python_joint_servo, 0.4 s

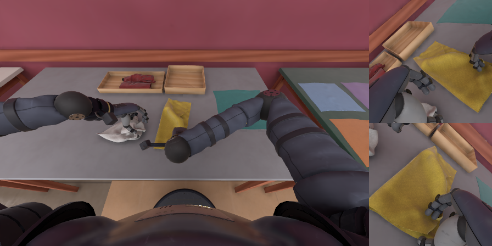R joints 77 10 -104 126 37 -104 119, 371 28 16, 3 0 -100, 100 -5 3, 38, tips 15 20 124, 23 72 125, 6 73 125, -10 40 66, -21 39 60. L joints 111 74 -120 136 71 -42 42, 411 186 104, -7 -16 -98, -86 50 -2, 44, tips 15 -17 124, 23 -77 125, 7 -77 125, -10 -40 66, -21 -39 59. Torso joints 621. Base. Head 0 54. Camera 122 0 522, 58 0 -81, 0 -100 0
right.servo_j([1.347, 0.170, -1.816, 2.191, 0.641, -1.822, 2.071])
right.gripper.move(0.038)
right.move_thumb(0.015, 0.020, 0.124)
right.move_index(0.023, 0.072, 0.125)
right.move_middle(0.006, 0.073, 0.125)
right.move_ring(-0.010, 0.040, 0.066)
right.move_little(-0.021, 0.039, 0.060)
left.servo_j([1.944, 1.285, -2.101, 2.365, 1.234, -0.740, 0.734])
left.gripper.move(0.044)
left.move_thumb(0.015, -0.017, 0.124)
left.move_index(0.023, -0.077, 0.125)
left.move_middle(0.007, -0.077, 0.125)
left.move_ring(-0.010, -0.040, 0.066)
left.move_little(-0.021, -0.039, 0.059)
torso.move(0.621)
base.move(0.000, 0.000, 0.000)
head.move(-0.001, 0.950)

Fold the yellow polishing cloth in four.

right.servo_j([1.362, 0.180, -1.822, 2.169, 0.648, -1.788, 2.059])
right.gripper.move(0.024)
right.move_thumb(0.015, 0.027, 0.125)
right.move_index(0.024, 0.064, 0.125)
right.move_middle(0.006, 0.065, 0.126)
left.servo_j([1.945, 1.284, -2.100, 2.363, 1.237, -0.740, 0.732])
left.gripper.move(0.045)
left.move_middle(0.007, -0.076, 0.125)
